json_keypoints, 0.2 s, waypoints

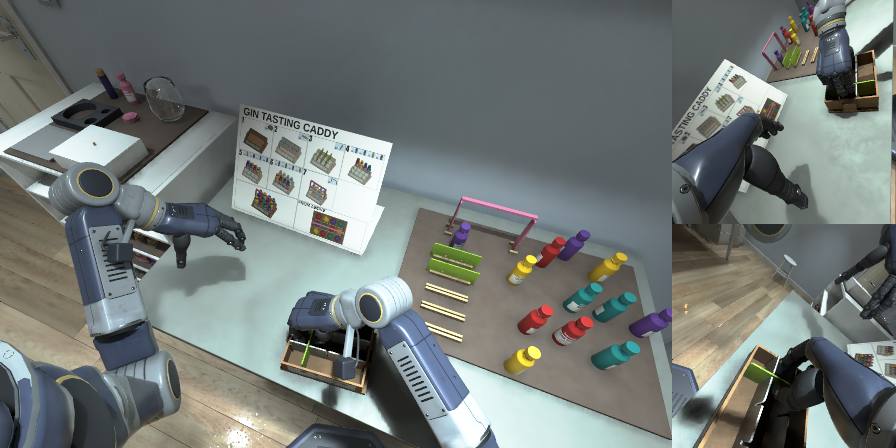R 327 90 64, -3 6 -100, 19 98 5, 15, tips 15 32 124, 23 61 125, 6 62 126, -10 40 66, -22 39 59. L 428 300 183, 0 0 -100, -50 87 0, 96, tips 15 12 123, 21 -106 124, 4 -106 125, -13 -107 122, -28 -104 102. Base. Camera 108 10 710, 63 8 -78, 12 -99 0
{"right": {"points": [331.0, 82.4, 184.2, 324.2, 72.7, 63.5, 330.7, 106.6, 65.3], "thumb": [15.2, 31.9, 124.4], "index": [23.4, 61.3, 125.3], "middle": [6.5, 61.7, 125.6], "ring": [-9.9, 40.4, 65.7], "little": [-21.7, 38.9, 59.2]}, "left": {"points": [427.8, 300.1, 302.8, 398.6, 350.3, 182.9, 456.4, 249.7, 182.8], "thumb": [15.0, 12.0, 123.1], "index": [21.1, -105.7, 124.2], "middle": [4.0, -106.2, 125.3], "ring": [-12.5, -106.9, 121.5], "little": [-28.2, -104.4, 102.2]}, "base": [0.0, 0.0, 0.000]}

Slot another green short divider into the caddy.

{"right": {"points": [331.1, 82.1, 201.6, 324.3, 72.4, 81.0, 330.8, 106.2, 82.8], "thumb": [15.3, 31.7, 124.4], "index": [23.4, 61.0, 125.3], "middle": [6.4, 61.7, 125.6], "ring": [-9.9, 40.4, 66.0], "little": [-21.5, 38.9, 59.2]}, "left": {"points": [427.8, 300.2, 302.8, 398.7, 350.5, 182.8, 456.5, 249.9, 182.7]}, "base": [-0.1, 0.1, 0.000]}
